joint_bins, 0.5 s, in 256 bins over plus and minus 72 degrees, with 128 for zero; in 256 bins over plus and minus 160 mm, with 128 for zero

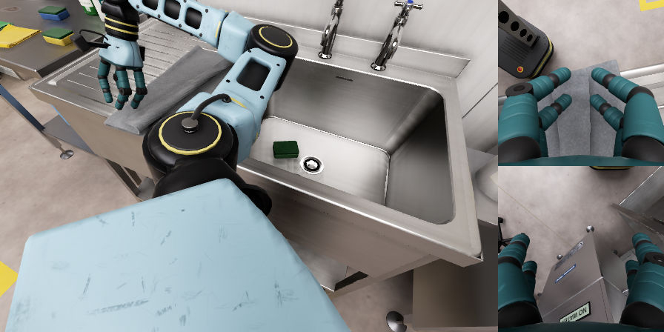R joints 145 54 -126 110 -59 91 136, 418 -242 1033, 0 0 -100, 0 100 0, 112, tips 19 -66 131, 19 66 131, -19 66 131, -19 -66 131. L joints 84 43 79 101 65 95 -26, -55 583 974, -39 -26 -88, -54 84 0, 22, tips 19 19 131, 19 -19 131, -19 -19 131, -19 19 131. Torso joints 610. Camera 77 70 1302, 20 56 -80, 94 -34 0

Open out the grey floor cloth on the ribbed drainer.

128 128 128 128 128 128 128 255 128 128 128 128 128 128 128 128 128 128 128 128 127 126 132 131 129 125 128 51 128 128 128 128 128 128 128 128 128 128 128 128 128
